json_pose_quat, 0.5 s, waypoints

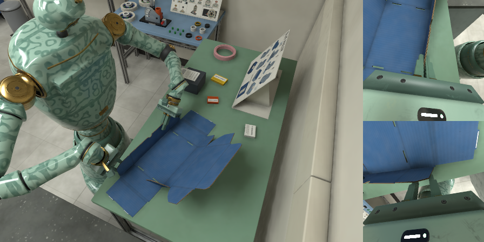R 386 -185 834, 12 33 -94, -14 -93 -34, 27. L 441 75 839, -3 -65 -76, -98 15 -9, 3. Base. Camera 859 -461 1726, -32 54 -78, 87 50 -1
{"right": {"position": [0.386, -0.185, 0.834], "rotation": [0.171, -0.981, 0.078, -0.046], "gripper": 0.027}, "left": {"position": [0.441, 0.075, 0.839], "rotation": [0.233, 0.600, -0.723, 0.253], "gripper": 0.003}, "base": [0.000, 0.000, 0.000]}

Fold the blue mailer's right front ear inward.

{"right": {"position": [0.422, -0.185, 0.838], "rotation": [0.171, -0.981, 0.082, -0.046], "gripper": 0.000}, "left": {"rotation": [0.234, 0.600, -0.722, 0.254], "gripper": 0.000}}
